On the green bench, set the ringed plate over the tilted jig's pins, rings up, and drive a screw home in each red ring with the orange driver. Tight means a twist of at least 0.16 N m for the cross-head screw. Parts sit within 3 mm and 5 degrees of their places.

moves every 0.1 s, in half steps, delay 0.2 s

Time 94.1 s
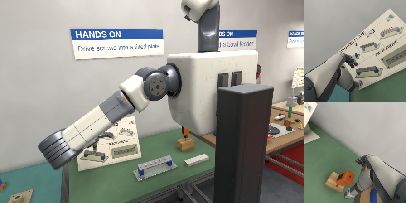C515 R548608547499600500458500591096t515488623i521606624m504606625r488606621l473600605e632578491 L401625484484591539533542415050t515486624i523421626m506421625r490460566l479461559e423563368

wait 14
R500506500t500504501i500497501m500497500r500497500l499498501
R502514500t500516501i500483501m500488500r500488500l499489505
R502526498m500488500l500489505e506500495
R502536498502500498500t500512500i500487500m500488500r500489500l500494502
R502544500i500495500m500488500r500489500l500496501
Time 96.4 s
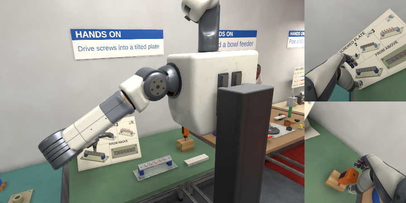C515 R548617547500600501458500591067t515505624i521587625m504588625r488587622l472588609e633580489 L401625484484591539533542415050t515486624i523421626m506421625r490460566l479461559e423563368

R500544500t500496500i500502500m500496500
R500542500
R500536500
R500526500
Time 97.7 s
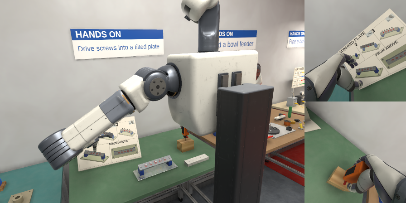C515 R548632547500600501458500591055t515512624i521582625m504582625r488582622l472584610e632584484 L401625484484591539533542415050t515486624i523421626m506421625r490460566l479461559e423563368

Rt500504500i500495500m500495500r500495500l500497500
Rt500504500i500495500m500495500r500495500l500496500
Rt500504500i500495500m500495500r500495500l500495500
Rt500504500i500495500m500495500r500495500
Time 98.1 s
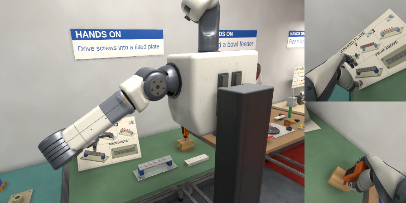C515 R548632546500600501458500591044t515517624i521575625m504576625r488576622l472581609e632584484 L401625484484591539533542415050t515486624i523421626m506421625r490460566l479461559e423563368

Rt500504500i500501500m500499500r500495500l500496500
Rt501516497i500492499m500496499r500496500l500494500
Rt503533490i500483496m500492497
Rt505543482i500475492m500486495
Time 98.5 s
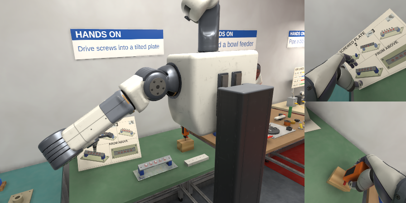C515 R548632547500600501458499591040t515519625i521574626m504573626r488570622l472575609e632584484 L401625484484591539533542415050t515486624i523421626m506421625r490460566l479461559e423563368

hold
Rt504543482i499472491m501483495r500496500l500497500
Rt504542482
hold
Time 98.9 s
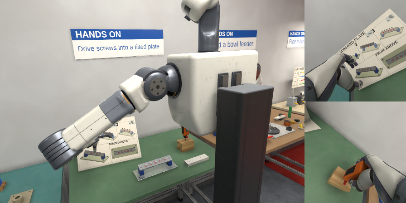C515 R548632547500600501458499591035t516523624i522573626m504574625r488569622l472571609e632584484 L401625484484591539533542415050t515486624i523421626m506421625r490460566l479461559e423563368

hold
R500492500
R500484500
R500466500
R500452500
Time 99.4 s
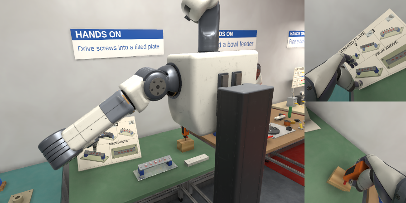C515 R548632546500600500458500591035t516523624i522573626m504574626r487566622l472568609e632584484 L401625484484591539533542415050t515486624i523421626m506421625r490460566l479461559e423563368

R500436500
R498430500
R496428498
R495430492
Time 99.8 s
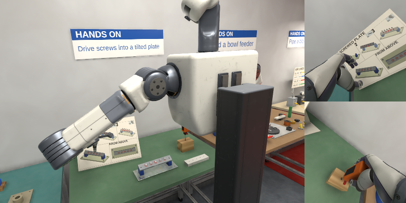C515 R548624546500600501458500591035t516523624i522573626m504574626r487566622l472568609e633582486 L401625484484591539533542415050t515486624i523421626m506421625r490460566l479461559e423563368

R490436477502498502500
R482448457e501494508
R472466432506496501500
R464480413510494503500
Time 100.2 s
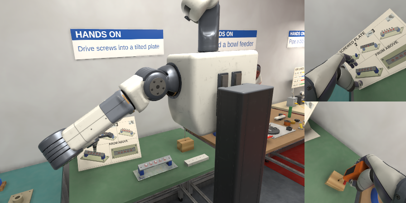C515 R547610545500600501458499591035t516523624i522573626m504574626r487566622l472568609e633579489 L401625485484591539533542415050t515486624i523421626m506421625r490460566l479461559e423563368

R459496399514492505500
R457504395516490505500
R457508393516490505500
R455510394516490505500
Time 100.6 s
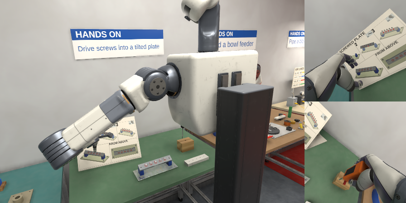C515 R541606530497600508455492589035t515523624i522573626m504574626r487566622l472568609e632583486 L401625484484591539533542415050t515486624i523421626m506421625r490460566l479461559e423563368

R455514394516490505500
R455516395516490505500
R455518394517490507500e475534444
R457518397519490506500e477530444
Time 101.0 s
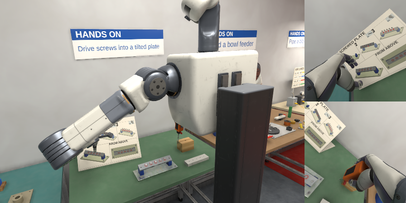C515 R532608509493598519449480584035t515523624i522573626m504573626r487566622l472568609e627591477 L401625484484591539533542415050t515486624i523421626m506421625r490460566l479461559e423563368

R457524397521490506500e479528442
R457528401521488506500
R458530411521488506500
R464528429519490506500
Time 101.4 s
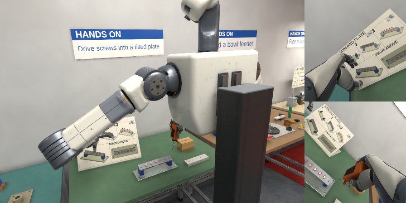C515 R523612489488594531445468577035t515523624i522573626m504573626r487566622l472568609e623597465 L401625484484591539533542415050t515486624i523421626m506421625r490460566l479461559e423563368

R474524450512492505500
R483518469508494503500
R493510487
hold
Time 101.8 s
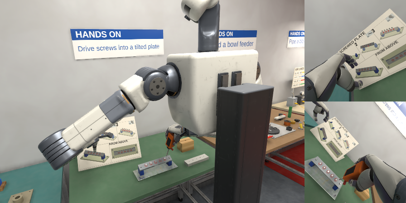C515 R515618475482589541442456568035t516522624i522573626m504573626r487566622l472568609e619601456 L401625484484591539533542415050t515486624i523421626m506421625r490460566l479461559e423563368

hold
hold
hold
hold
hold
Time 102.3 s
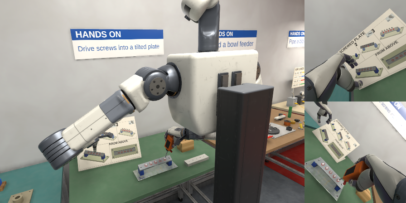C515 R514619473481588543441455567035t515522624i522573626m504573626r487566622l472568609e619601455 L401625484484591539533542415050t515486624i523421626m506421625r490460566l479461559e423563368

R500502502
R500506504502500500500
R500506504
R500506504
R498504504
R498506502
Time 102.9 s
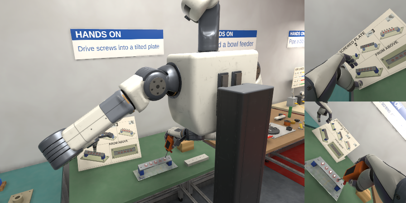C515 R514620474481588543441454566035t516522624i522573626m504573626r487566622l472568609e619601455 L401625484484591539533542415050t515486624i523421626m506421625r490460566l479461559e423563368

hold
R500502500
hold
hold
